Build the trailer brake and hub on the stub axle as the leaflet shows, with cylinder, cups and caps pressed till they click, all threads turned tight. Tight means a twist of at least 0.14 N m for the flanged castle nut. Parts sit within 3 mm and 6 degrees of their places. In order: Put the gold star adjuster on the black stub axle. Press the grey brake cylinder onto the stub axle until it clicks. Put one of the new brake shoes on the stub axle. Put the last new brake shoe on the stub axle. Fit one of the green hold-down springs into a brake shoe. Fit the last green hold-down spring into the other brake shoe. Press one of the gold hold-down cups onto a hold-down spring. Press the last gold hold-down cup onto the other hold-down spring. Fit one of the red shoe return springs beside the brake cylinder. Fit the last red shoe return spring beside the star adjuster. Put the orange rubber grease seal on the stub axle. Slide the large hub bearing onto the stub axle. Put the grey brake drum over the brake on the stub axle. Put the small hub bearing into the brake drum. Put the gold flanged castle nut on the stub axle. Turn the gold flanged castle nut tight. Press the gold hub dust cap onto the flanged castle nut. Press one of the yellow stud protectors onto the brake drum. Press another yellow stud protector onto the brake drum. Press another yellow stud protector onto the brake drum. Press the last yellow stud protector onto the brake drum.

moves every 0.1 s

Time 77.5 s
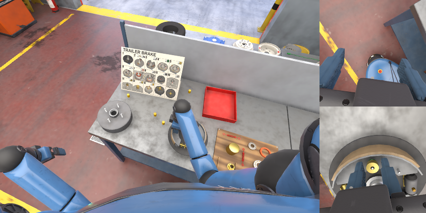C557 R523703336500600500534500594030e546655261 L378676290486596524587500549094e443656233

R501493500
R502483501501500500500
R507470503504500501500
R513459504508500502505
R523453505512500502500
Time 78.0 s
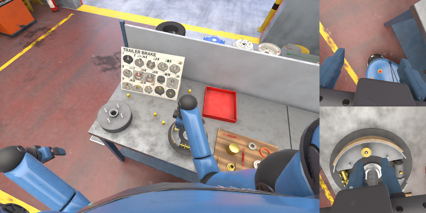C557 R527688338497600509535492594032e547655260 L378676290486596524587500549094e443656232

R533455504513500501503
R542467499511500500500
R549481493507500498500
R555498488501501496500
R559511483497501495500
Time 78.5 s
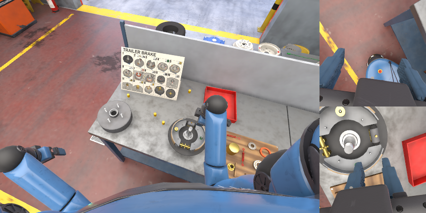C557 R553676335500598522535480592033e549656252 L378676290486596524587500549094e443656233

R560517479494500496500
R559519476493500497503
R557519473492501497500
R555519471492501498504
R554520469493500500500
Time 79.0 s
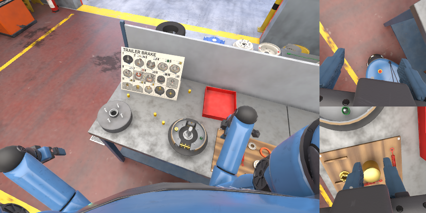C557 R584687321503600509535491593037e548656248 L378676290486596524587500549094e443656233

R554520468493500501500
R553519467493500501500
R552519467495500501500
R552519466497500501500
R552519465
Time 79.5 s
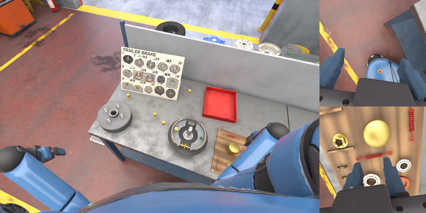C557 R613697303499600501535499594037e552656253 L378676290486596524587500549094e443656232

R551519465
R551519465499500499500
R549518466
R547517468
R541515472
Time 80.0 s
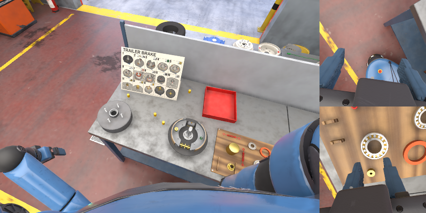C557 R639707285499600501535500594037e563654256 L378676290486596524587500549094e443656233

R533512476
R522508484
R513505491
R505502496
hold
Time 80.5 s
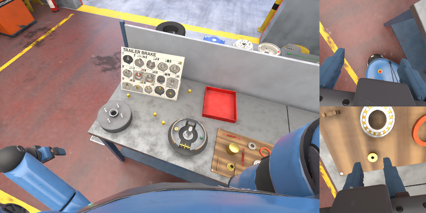C557 R648710279500600500535500594037e571653257 L378676290486596524587500549094e443656233

hold
hold
hold
hold
R500508500
R500516500
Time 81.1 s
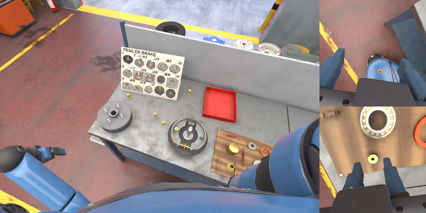C557 R647712279500600500535500594037e571653257 L378676290486596524587500549094e443656233

R500521499
R500523499
R500519500
R501511500
R500504500
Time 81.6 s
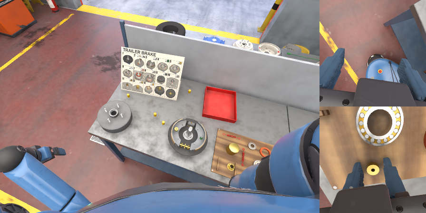C557 R648722279500600500535500594037e571653257 L378676290486596524587500549094e443656233

hold
R499500500500500500471
hold
hold
hold
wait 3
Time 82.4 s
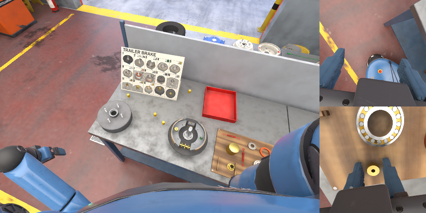C557 R648722279500600500535500594027e571653257 L378676290486596524587500549094e443656233

hold
hold
hold
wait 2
R499495501
R496490503
